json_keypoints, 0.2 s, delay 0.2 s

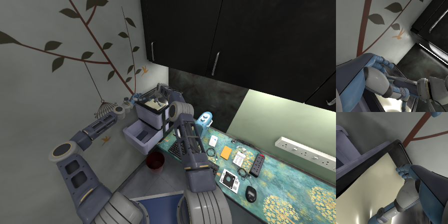R 946 -1 415, 9 -11 -99, 71 71 -1, 81, tips 12 -25 94, 17 104 95, 3 104 96, -10 103 94. L 891 88 532, 32 -95 0, -95 -32 0, 39, tips 13 -4 104, 13 -75 105, 5 -36 63, -8 -34 56. Camera 147 -10 999, 75 -10 -65, -13 -99 0
{"right": {"points": [935.8, 12.4, 533.5, 910.9, -36.3, 415.4, 981.8, 35.0, 413.9], "thumb": [12.4, -25.3, 94.4], "index": [17.4, 103.5, 95.2], "middle": [2.9, 104.2, 96.4], "ring": [-10.4, 103.3, 94.1]}, "left": {"points": [852.6, 201.3, 532.0, 863.2, 78.2, 532.0, 918.9, 97.0, 532.0], "thumb": [12.6, -4.1, 104.5], "index": [13.2, -74.7, 105.1], "middle": [4.9, -36.4, 62.7], "ring": [-8.4, -33.9, 56.0]}}

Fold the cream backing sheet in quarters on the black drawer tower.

{"right": {"points": [935.4, 13.1, 537.2, 910.2, -35.8, 419.3, 981.2, 35.5, 417.5], "thumb": [12.5, -13.9, 101.2], "index": [17.2, 94.9, 101.2], "middle": [3.8, 95.7, 102.4], "ring": [-10.3, 95.5, 99.3]}, "left": {"points": [852.7, 201.0, 532.0, 863.2, 77.9, 531.9, 919.0, 96.8, 531.9], "thumb": [12.5, -4.1, 104.4], "index": [13.2, -74.5, 105.1], "middle": [5.0, -36.4, 62.8], "ring": [-8.4, -33.9, 56.1]}}
